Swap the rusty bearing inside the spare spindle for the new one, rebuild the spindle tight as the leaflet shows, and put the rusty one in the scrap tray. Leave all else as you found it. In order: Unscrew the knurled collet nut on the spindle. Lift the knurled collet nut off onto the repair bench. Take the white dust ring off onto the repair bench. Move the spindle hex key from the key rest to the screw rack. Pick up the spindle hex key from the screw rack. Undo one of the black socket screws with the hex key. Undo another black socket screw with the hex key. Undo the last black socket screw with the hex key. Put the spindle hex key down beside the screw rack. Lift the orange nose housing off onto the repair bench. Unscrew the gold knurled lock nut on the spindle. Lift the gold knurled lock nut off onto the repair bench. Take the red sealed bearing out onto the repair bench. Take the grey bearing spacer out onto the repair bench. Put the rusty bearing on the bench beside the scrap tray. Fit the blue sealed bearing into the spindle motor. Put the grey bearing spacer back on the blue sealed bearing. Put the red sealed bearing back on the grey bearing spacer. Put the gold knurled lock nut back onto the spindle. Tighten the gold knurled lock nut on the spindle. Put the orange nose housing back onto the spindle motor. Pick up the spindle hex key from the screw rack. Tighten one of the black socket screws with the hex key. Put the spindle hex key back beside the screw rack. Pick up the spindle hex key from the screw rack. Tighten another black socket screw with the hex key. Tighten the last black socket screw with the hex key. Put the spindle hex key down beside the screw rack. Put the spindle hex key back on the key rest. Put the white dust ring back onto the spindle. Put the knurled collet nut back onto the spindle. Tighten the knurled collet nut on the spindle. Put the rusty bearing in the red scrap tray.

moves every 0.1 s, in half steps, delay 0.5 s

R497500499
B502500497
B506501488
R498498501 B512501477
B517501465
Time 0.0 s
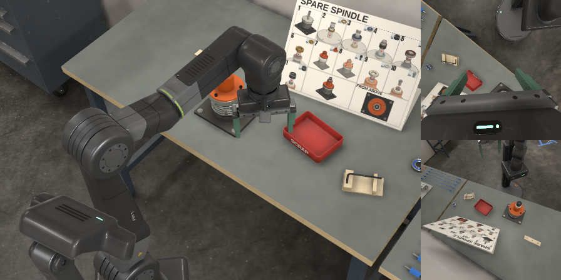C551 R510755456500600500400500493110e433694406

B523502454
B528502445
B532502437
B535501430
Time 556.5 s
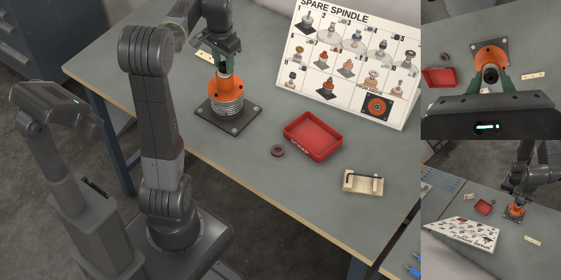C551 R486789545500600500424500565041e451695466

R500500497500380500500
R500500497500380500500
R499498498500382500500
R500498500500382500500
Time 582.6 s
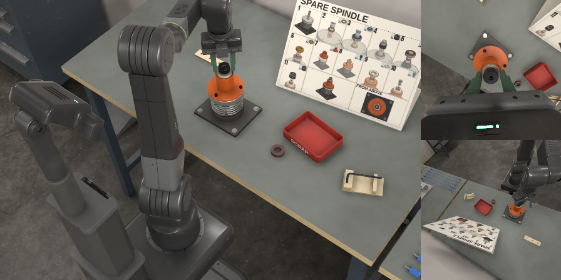C551 R486789545500600500600500503041e451695467

R499500498500394500500
R499498498500394500500
R499498498500392500500
R502500499500392500500
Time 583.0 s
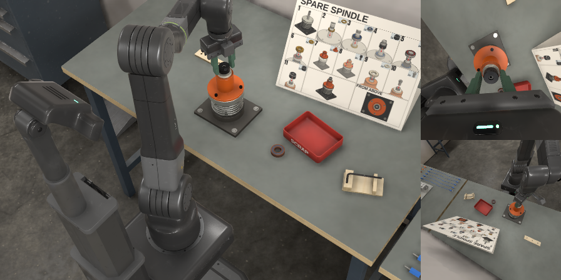C551 R486789545500600500588500548041e451695467

R500500497500396500500
R499500498500428500500
hold
hold
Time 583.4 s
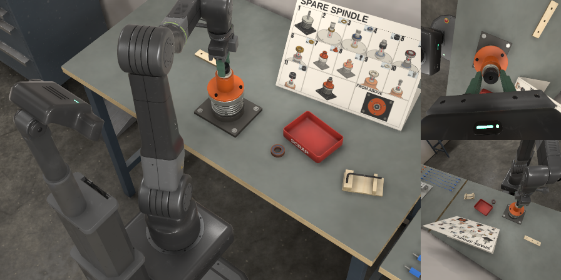C551 R486789545500600500517499599041e451695467

R502498499500500500500
hold
hold
R499500498500500500460
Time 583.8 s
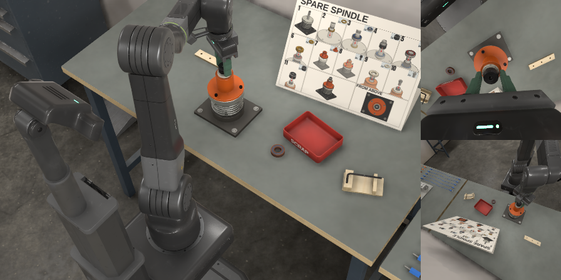C551 R486789545500600501456499590041e451695467

hold
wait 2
R500498500500504500500
R500498500500530500500
R500498500500566500500
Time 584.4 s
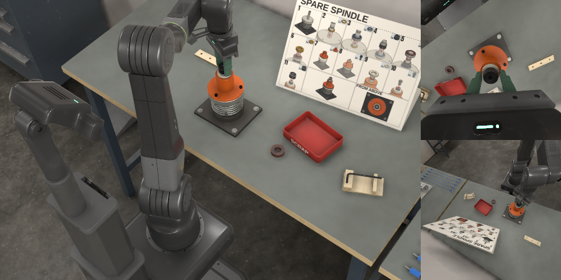C551 R486789545500600500456500590041e451695467

R499500498500588500500
R499500498500592500500
R499500498500592500500
R502500499500592500500
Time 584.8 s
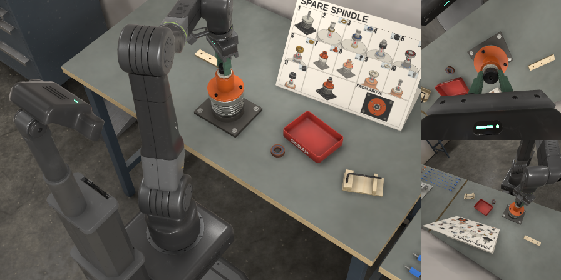C551 R486789545500600500458500591033e451695467

R502500499500584500500
R500500500500576500500
R499498498500570500500
R499498498502570499500
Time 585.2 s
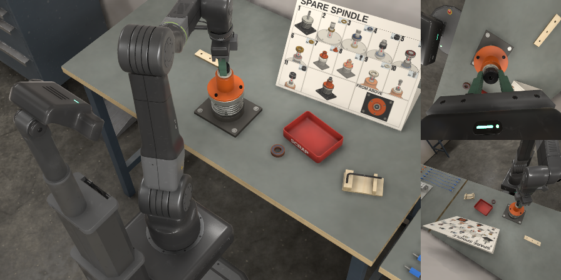C551 R486789545500600500510500600034e451695467

R500498497500570500500
R500500497500570500500
R500500497500570500500
R500500497500568500500
